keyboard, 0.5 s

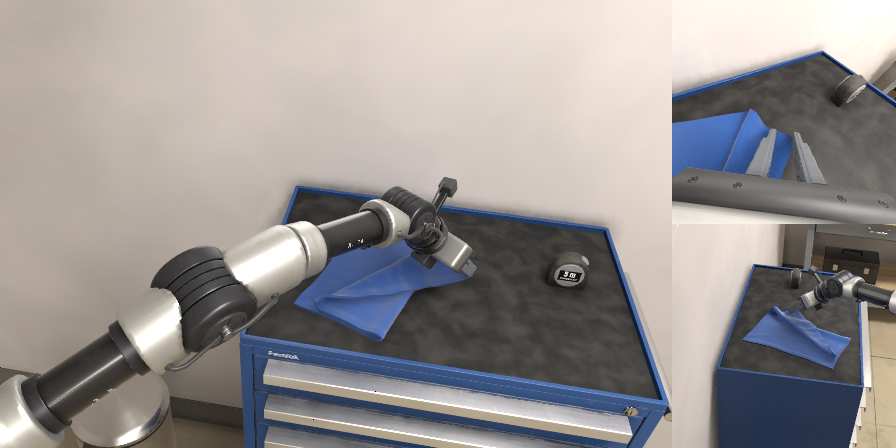R 282 736 870, 52 72 45, 66 0 -75, 30. Camera 1721, 4 60 80, 100 -6 0

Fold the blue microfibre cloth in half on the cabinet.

> f1 w1
